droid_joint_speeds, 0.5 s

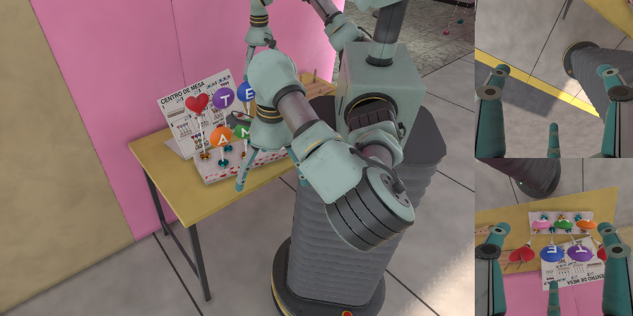R joints 134 42 -108 119 157 -105 98, 374 -183 477, 0 0 -100, 99 10 0, 142, tips 0 -82 147, 71 41 147, -71 41 147. L joints 152 72 -116 131 -102 131 -63, 277 341 483, 0 1 -100, 26 -97 0, 142, tips 0 82 146, 71 -41 147, -71 -41 147. Torso joints 455. Base. Camera 231 866 988, 17 -73 -66, -98 -19 -4

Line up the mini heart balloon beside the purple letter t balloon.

done
